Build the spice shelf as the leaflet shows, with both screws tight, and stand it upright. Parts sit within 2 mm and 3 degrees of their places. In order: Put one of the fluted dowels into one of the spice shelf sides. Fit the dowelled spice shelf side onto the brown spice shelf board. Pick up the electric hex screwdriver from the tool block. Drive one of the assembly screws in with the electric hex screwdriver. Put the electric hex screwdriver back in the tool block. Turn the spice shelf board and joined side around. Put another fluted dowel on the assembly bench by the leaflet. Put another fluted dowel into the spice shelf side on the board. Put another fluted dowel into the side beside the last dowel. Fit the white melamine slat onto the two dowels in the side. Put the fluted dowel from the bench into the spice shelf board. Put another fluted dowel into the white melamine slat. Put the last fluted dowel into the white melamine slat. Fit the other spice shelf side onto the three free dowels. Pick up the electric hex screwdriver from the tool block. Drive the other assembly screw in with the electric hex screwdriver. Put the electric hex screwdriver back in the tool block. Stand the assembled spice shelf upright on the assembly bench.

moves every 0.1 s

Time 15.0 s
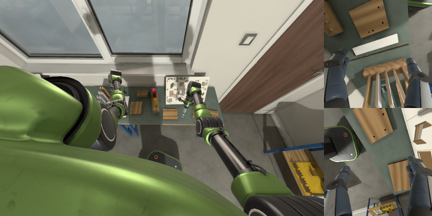C562 R552712357500600500541500591126t500425646i512574647m488574647e558630291 L407713388500600500459500409126t500575645i512426647m488426647e439640322

R500499498t500501500i500499500m500499500 L500499498
R498497500500505500500t500509500i500491500m500491500 L494497499505500502500
R494494503501513500500t500512500i500488500m500488500 L484494499511499504500
R487489508502525499500t500511500i500489500m500489500 L472486497520498507500
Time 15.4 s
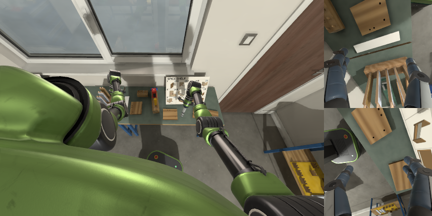C562 R551712358501600500547500588112t500435646i512564647m488564647e558630290 L404712388498600506460505409126t500575645i512426647m488426647e439642319

R480485512502537498500t500510499i500490499m500490499 L464478493526497509500
R474481516502546498500t500511500i500489500m500489500 L460465487531497512500
R471480518502552498500t500511500i500489500m500489500 L459454481533497514500
R470479519503555498500t500512500i500488500m500488500 L462443473533496516500
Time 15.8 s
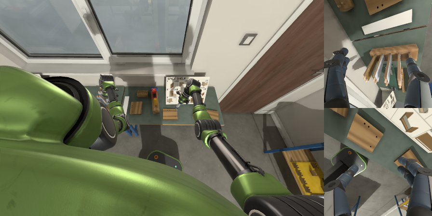C562 R543706364504600501583496555088t500447646i512552647m488552647e557633288 L391701386485591538460530413126t500575645i512426647m488426647e440651303

R470479520503556498500t500511500i500489500m500489500 L468435467531496517500
R469478520503556499500t500511500i500489500m500489500 L475430462529496517500
R469478520503556499500t500511500i500488500m500488500 L481429460526497517500
R469478520503556499500t500512500i500488500m500488500 L487437463521497514500
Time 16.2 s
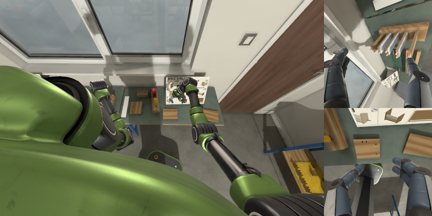C562 R533700371508600500600492497062t500460646i512539647m488539647e553636285 L382680376469571563457548424126t500575645i512426647m488426647e446658284

R468478520503556498500t500512500i500488500m500488500 L492450470516498511500
R469478521504556498500t500512500i500488500m500488500 L496467479510498508500
R469479522504555498500t500512500i500488500m500488500
R472481519504548498500t500513500i500487500m500487500
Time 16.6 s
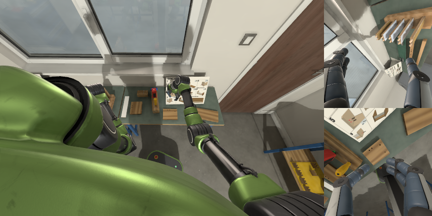C562 R524694379510599497579490440034t500474646i512525647m488525647e547637284 L380669370462561570454553429126t500575645i512426647m488426647e451659275

R478484515503539499500t500502499i500498499m500498499 L500497498501500501500
R485489509503526499500t500513496i500490497m500490497
Rt500505500i500495500m500495500
Rt500512497i500491498m500491498
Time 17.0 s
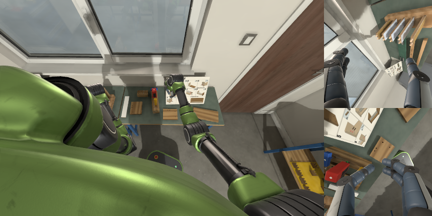C562 R519690382510599497559491420016t500484644i512517646m488517646e543635284 L381669369462561570453553429126t500575645i512426647m488426647e451659274

R500498499501502500500t500521490i500483494m500483494
Rt500503499i500497499m500497499
Rt500510496i500491497m500491497
R500499499t500487506i500508504m500508504
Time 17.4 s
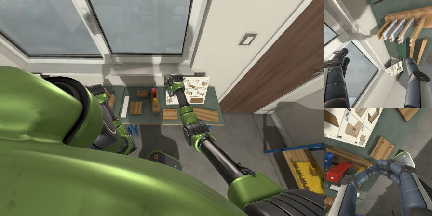C562 R519690382510599497558492419000t500495640i512507643m488507643e543635285 L380669370462561570453553429126t500575645i512426647m488426647e451659275

hold
hold
Rt500495502 L501498497
Rt500498501
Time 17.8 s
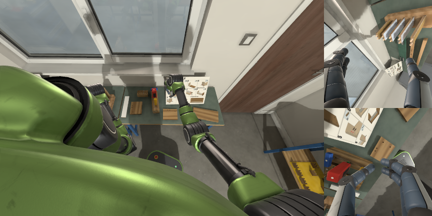C562 R519690382510599497558492419013t500484645i512514646m488514646e543635285 L381669369462561570453553429126t500575645i512426647m488426647e451659275

hold
hold
Rm500501500
Ri500501500 B500502500
B501508500
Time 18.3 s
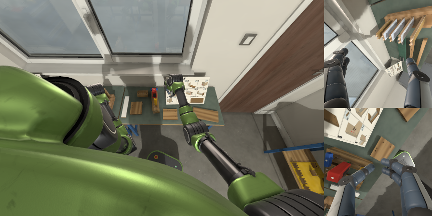C562 R519690382510599497558492419015t500483645i512515646m488515646e542635285 L380668369462561570453553429126t500575645i512426647m488426647e451659274

B502517500
B503525500
B504533500
B505540500
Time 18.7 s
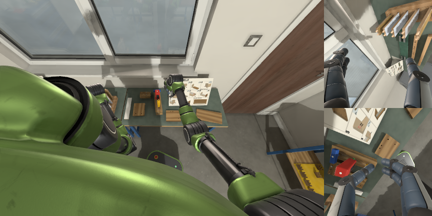C562 R518690383510599497558492419015t500483645i512516646m488516646e543635284 L380668370462560570453553429126t500575645i512426647m488426647e452659274

B506546500
B507551500
B507555500
B507558499
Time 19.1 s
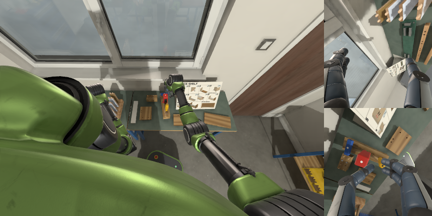C562 R519690382510599497558492419015t500483645i512516646m488516646e545635283 L380668369462561570453553429126t500575645i512426647m488426647e453659273

B508560499
L500499498 B508560500
B507559500
B507557500
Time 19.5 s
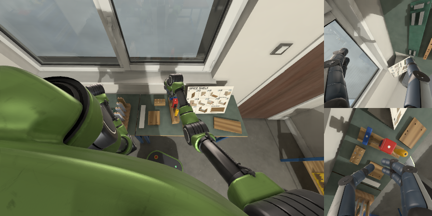C562 R519690382510599497558492419015t500483645i512516646m488516646e546635283 L381669369462561570453553429126t500575645i512426647m488426647e454659272

B507554500
B506549500
B505544500
B505537500
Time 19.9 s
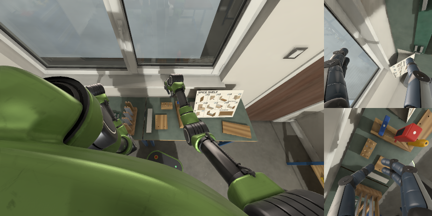C562 R520690382510599497558492419015t500483645i512516646m488516646e545635283 L381669369462561570453553429126t500575645i512426647m488426647e454659273

B504530500
B503522500
B502514500
B501506500
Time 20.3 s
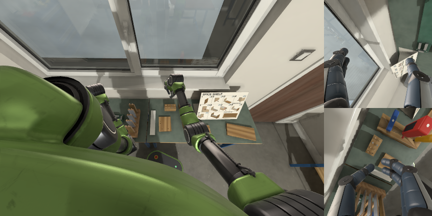C562 R520690382510599497558492419015t500483645i512516646m488516646e544635283 L381669369462561570453553429126t500575645i512426647m488426647e453659273

hold
hold
hold
hold
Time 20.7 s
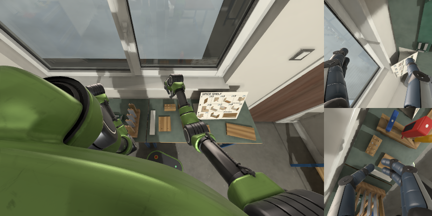C562 R519690382510599497558492419015t500483645i512516646m488516646e542635285 L380668369462561570453553429126t500575645i512426647m488426647e451659275

hold
R500501499 L500501499
R501505498e500506501 L501505498e500506500
R502513498e500513501 L502512498e500514500
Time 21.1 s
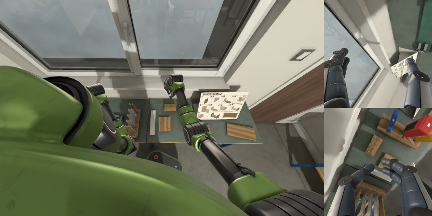C562 R519691382510599497558492419015t500483645i512516646m488516646e543635284 L381669369462561570453553429126t500575645i512426647m488426647e452659274

R502521498e500521501 L502520498e500522501
R501529499e500525502 L501528499e500526500
R500532499e500527501 L500532499e500528499
R500532499e500527501 L500533499e501528499
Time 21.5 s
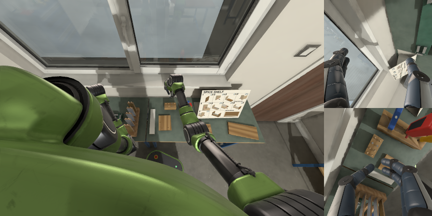C562 R519692382510599497558492419015t500483645i512516646m488516646e543634285 L381670369462561570453553429126t500575645i512426647m488426647e451658274

R500529498e500527501 L500529498e500528500
R501527498e500527501 L500527498e500528501
R501526498e500527501 L501526498e499528501
R501527499e500527501 L501527498e499528501
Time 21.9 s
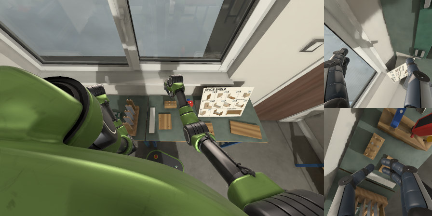C562 R519692382510599497558492419015t500483645i512516646m488516646e543634285 L381670369462561570453553429126t500575645i512426647m488426647e452658274

R500528499e500527502 L501528499e500528501
R500527499e500527502 L500527499e499528501
R500526499e500527501 L500526499e499528501
R501526498e500527501 L500526499e499528501
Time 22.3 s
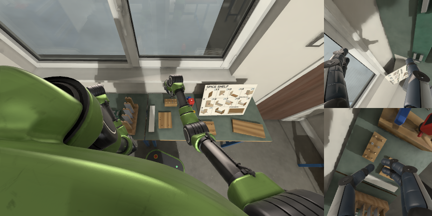C562 R519692382510599497558492419015t500483645i512516646m488516646e543634285 L381670369462561570453553429126t500575645i512426647m488426647e452658274

R501526498e500527501 L501526498e499528501
R501523498e500527501 L501523498e499528502
R500517499e500524502 L501517499e498525503
R500510499
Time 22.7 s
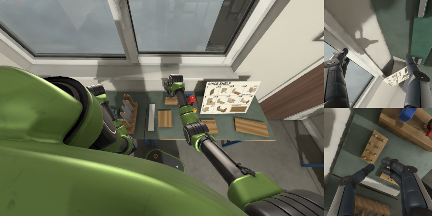C562 R519691382510599497558492419015t500483645i512516646m488516646e543634285 L381669369462561570453553429126t500575645i512426647m488426647e452659274

L500503499
hold
hold
hold
hold
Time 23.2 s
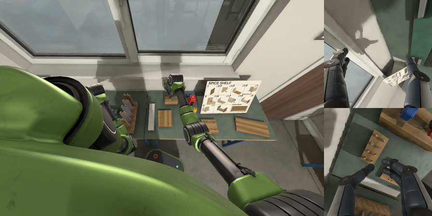C562 R519690382510599497558492419015t500483645i512516646m488516646e543635285 L381668369462561570453553429126t500575645i512426647m488426647e451659275

R501501499
R500509500
R500520500
R499533500
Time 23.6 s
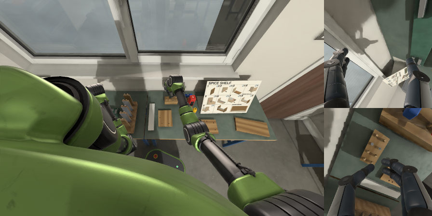C562 R519694383510599497558492419015t500483645i512516646m488516646e543635285 L381668369462561570453553429126t500575645i512426647m488426647e451659275

R499540500499500500500
R499540500
R500535500
R500523499
